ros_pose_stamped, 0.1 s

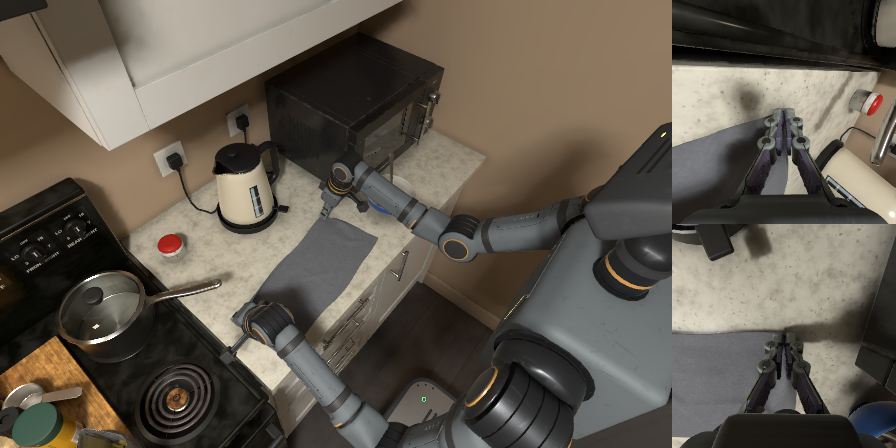R 669 -119 935, 27 4 -96, 15 -99 1, 2. L 602 277 931, 62 0 -78, 78 15 61, 2. Camera 181 463 1816, 38 -50 -78, -76 -65 4
right_pose: {position: {x: 0.6686, y: -0.1186, z: 0.9351}, orientation: {x: -0.987, y: -0.073, z: -0.140, w: 0.007}}
right_gripper: {position: 0.0022}
left_pose: {position: {x: 0.6018, y: 0.2768, z: 0.9313}, orientation: {x: 0.615, y: 0.717, z: 0.213, w: 0.251}}
left_gripper: {position: 0.0019}

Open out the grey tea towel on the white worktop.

right_pose: {position: {x: 0.6694, y: -0.1181, z: 0.9355}, orientation: {x: -0.987, y: -0.073, z: -0.140, w: 0.007}}
right_gripper: {position: 0.0000}
left_pose: {position: {x: 0.6019, y: 0.2770, z: 0.9317}, orientation: {x: 0.616, y: 0.717, z: 0.211, w: 0.249}}
left_gripper: {position: 0.0000}
